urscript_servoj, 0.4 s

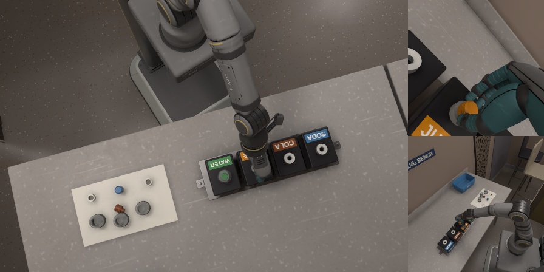R joints -2 15 -7 116 -20 14 30, 521 -45 88, 0 0 -100, 96 -27 0, 18, tips 13 23 105, 18 53 105, 3 54 106. Torso joints 537. Base. Camera 484 -203 1094, -11 8 -99, 54 84 0
servoj([-0.0359, 0.2591, -0.1297, 2.0227, -0.3545, 0.2418, 0.5167])
rq_move(199)
set_thumb([0.013, 0.023, 0.105])
set_index([0.018, 0.053, 0.105])
set_middle([0.003, 0.054, 0.106])
set_torso([0.537])
set_base([0.000, 0.000, 0.0000])

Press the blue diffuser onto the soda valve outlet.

servoj([-0.0004, 0.2053, -0.0921, 2.0004, -0.3095, 0.3165, 0.4579])
rq_move(132)
set_thumb([0.013, 0.013, 0.105])
set_index([0.018, 0.065, 0.105])
set_middle([0.004, 0.064, 0.106])
set_base([0.000, 0.000, -0.0001])
